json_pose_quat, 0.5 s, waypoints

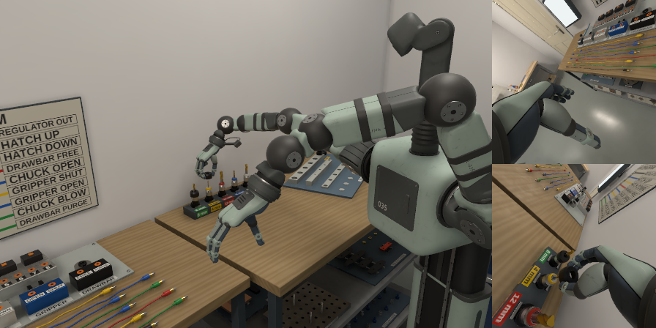R 406 -692 998, 0 0 -100, 98 19 0, 27, tips 12 20 104, 20 59 105, 5 60 105, -8 36 46. L 570 72 1155, 0 0 -100, -100 0 0, 81, tips 13 10 103, 18 -89 104, 3 -89 105, -11 -90 102. Base. Camera 799 722 1579, -34 -87 -35, -93 37 -3
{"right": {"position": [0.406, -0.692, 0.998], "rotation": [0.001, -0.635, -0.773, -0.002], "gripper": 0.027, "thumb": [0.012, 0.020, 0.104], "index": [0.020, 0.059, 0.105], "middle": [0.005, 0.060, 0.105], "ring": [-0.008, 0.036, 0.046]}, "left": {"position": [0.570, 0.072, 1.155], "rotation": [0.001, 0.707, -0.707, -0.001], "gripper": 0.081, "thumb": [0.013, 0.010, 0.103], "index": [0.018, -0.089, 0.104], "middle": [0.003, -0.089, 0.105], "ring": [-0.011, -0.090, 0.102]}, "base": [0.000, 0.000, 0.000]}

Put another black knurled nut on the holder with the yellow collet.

{"right": {"position": [0.408, -0.689, 0.984], "gripper": 0.013, "thumb": [0.014, 0.032, 0.102], "index": [0.019, 0.054, 0.104], "middle": [0.005, 0.053, 0.103]}, "left": {"rotation": [0.000, 0.707, -0.707, -0.001]}}
